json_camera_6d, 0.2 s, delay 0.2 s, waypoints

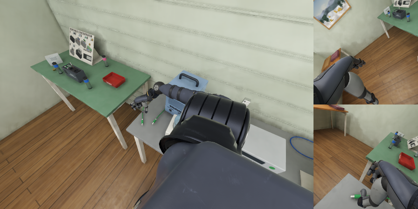R -116 47 823, -15 84 52, -94 -29 18, 27, tips 16 17 107, 16 75 108, 6 43 75, -10 40 66, -21 39 60. L -438 218 166, 0 64 77, 85 41 -34, 96, tips 15 12 123, 21 -106 124, 4 -106 125, -13 -107 122, -28 -104 102. Base. Head -58 50. Camera 790, 0 -64 -77
{"right": {"position": [-0.116, 0.047, 0.823], "rotation": [-0.304, 0.465, -0.832, -0.941, -0.285, 0.184], "gripper": 0.027, "thumb": [0.016, 0.017, 0.107], "index": [0.016, 0.075, 0.108], "middle": [0.006, 0.043, 0.075], "ring": [-0.010, 0.040, 0.066], "little": [-0.021, 0.039, 0.060]}, "left": {"position": [-0.438, 0.218, 0.166], "rotation": [0.531, -0.649, 0.545, 0.847, 0.406, -0.341], "gripper": 0.096, "thumb": [0.015, 0.012, 0.123], "index": [0.021, -0.106, 0.124], "middle": [0.004, -0.106, 0.125], "ring": [-0.013, -0.107, 0.122], "little": [-0.028, -0.104, 0.102]}, "base": [0.000, 0.000, 0.000], "head": [-1.011, 0.872]}

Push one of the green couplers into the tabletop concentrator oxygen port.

{"right": {"position": [-0.109, 0.074, 0.846], "rotation": [-0.057, 0.561, -0.826, -0.998, -0.058, 0.030], "gripper": 0.018, "thumb": [0.016, 0.023, 0.107], "index": [0.018, 0.067, 0.108], "middle": [0.006, 0.043, 0.074], "ring": [-0.010, 0.040, 0.066], "little": [-0.021, 0.039, 0.060]}, "left": {"position": [-0.438, 0.218, 0.165], "rotation": [0.531, -0.649, 0.545, 0.847, 0.406, -0.342], "gripper": 0.096, "thumb": [0.015, 0.012, 0.123], "index": [0.021, -0.106, 0.124], "middle": [0.004, -0.106, 0.125], "ring": [-0.013, -0.107, 0.122], "little": [-0.028, -0.104, 0.102]}, "base": [0.000, 0.000, 0.000], "head": [-1.008, 0.871]}
